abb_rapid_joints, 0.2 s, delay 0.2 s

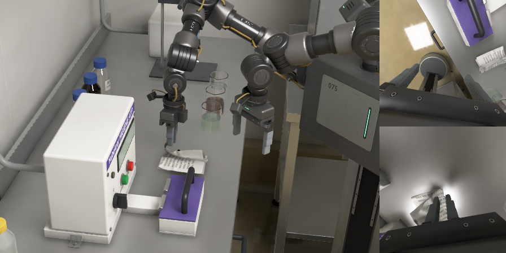R joints -44 130 31 115 -54 14 24, 474 -404 48, 8 6 -99, -84 -53 -10, 16. L joints 148 -14 -129 91 -30 55 -155, 453 -62 219, 0 0 -100, 0 -100 0, 110. Torso joints 684. Camera 1494 998 1135, -53 -68 -51, -80 60 3
T_ROB_R: MoveAbsJ [-44.4,130.5,30.8,115.3,-53.8,14.2,24.4], vmax, fine, tool0;
T_ROB_R: g_MoveTo 15.9;
T_ROB_L: MoveAbsJ [147.7,-13.7,-129.3,90.7,-29.6,54.7,-154.8], vmax, fine, tool0;
T_ROB_L: g_MoveTo 110.0;
Set_torso [683.5];

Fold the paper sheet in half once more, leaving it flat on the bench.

T_ROB_R: MoveAbsJ [-48.5,132.1,31.0,112.5,-50.2,13.6,16.8], vmax, fine, tool0;
